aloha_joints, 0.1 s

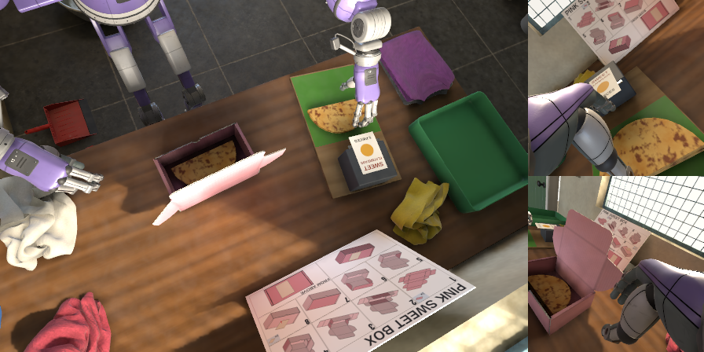R joints 103 77 -61 112 96 -54 13, 517 -243 219, 5 31 -95, 90 40 17, 40, tips 15 19 124, 23 74 125, 6 74 125, -10 40 66. L joints 98 69 -66 76 86 -54 -7, 595 438 97, 0 0 -100, -98 20 0, 96, tips 15 15 122, 21 -105 124, 4 -109 124, -13 -110 120. Torso joints 374. Base. Camera 823 -44 843, -20 20 -96, 47 88 8
[1.705, 1.203, -1.158, 1.334, 1.501, -0.936, -0.125, 1.00, 0.015, 0.015, 0.122, 0.021, -0.105, 0.124, 0.004, -0.109, 0.124, -0.013, -0.110, 0.120, 1.794, 1.344, -1.066, 1.955, 1.678, -0.936, 0.228, 0.42, 0.015, 0.019, 0.124, 0.023, 0.074, 0.125, 0.006, 0.074, 0.125, -0.010, 0.040, 0.066, 0.374, 0.000, 0.000, 0.000]

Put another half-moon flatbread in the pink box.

[1.686, 1.192, -1.219, 1.313, 1.544, -0.860, -0.182, 1.00, 0.015, 0.015, 0.122, 0.021, -0.109, 0.123, 0.004, -0.109, 0.124, -0.013, -0.110, 0.120, 1.793, 1.345, -1.066, 1.956, 1.678, -0.935, 0.227, 0.42, 0.015, 0.019, 0.124, 0.023, 0.075, 0.125, 0.006, 0.074, 0.125, -0.010, 0.040, 0.066, 0.375, 0.000, 0.000, 0.000]
